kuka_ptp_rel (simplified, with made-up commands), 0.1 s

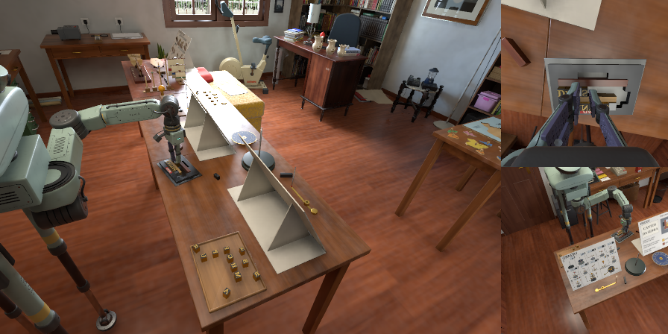R joints -92 99 81 104 -101 -96 -27, 602 308 54, 0 -1 -100, 25 -97 1, 15. Torso joints 550. Base. Camera 457 -680 746, 37 71 -60, 90 -42 6

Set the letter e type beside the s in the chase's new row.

PTP_REL {A1 0.08, A2 0.52, A3 -0.87, A4 -0.30, A5 -0.69, A6 -0.76, A7 -0.03}
